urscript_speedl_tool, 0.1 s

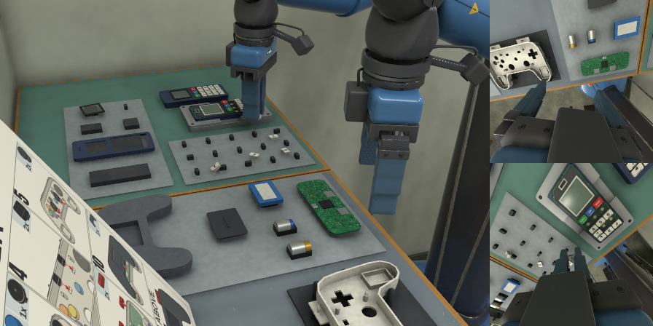R 20 404 854, 0 100 -1, 35 1 94, 14. L 158 338 532, 0 100 0, 8 0 100, 94. Camera 448, 1 51 86, 100 -1 0

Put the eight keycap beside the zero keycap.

speedl(in_tool([0.027, 0.056, 0.001, 0.01, -0.01, -0.68]), a=5) # right
rq_move(222) # right
speedl(in_tool([0.000, 0.000, 0.000, 0.00, 0.00, 0.00]), a=5) # left
rq_move(0) # left
